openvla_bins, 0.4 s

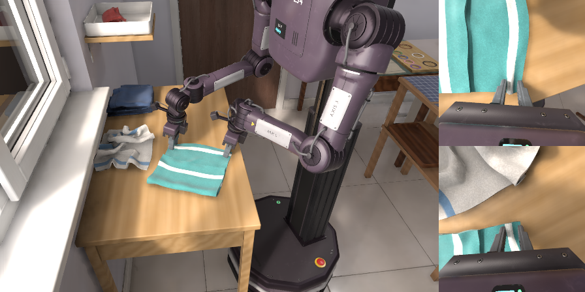R -179 -8 1268, -17 73 67, 31 -60 74, 24. L 30 22 1232, -24 70 68, 31 -60 73, 21. Base. Camera 1577, 0 -77 -64

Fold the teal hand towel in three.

127 129 126 127 128 128 28 127 130 126 128 128 128 28 128 128 128
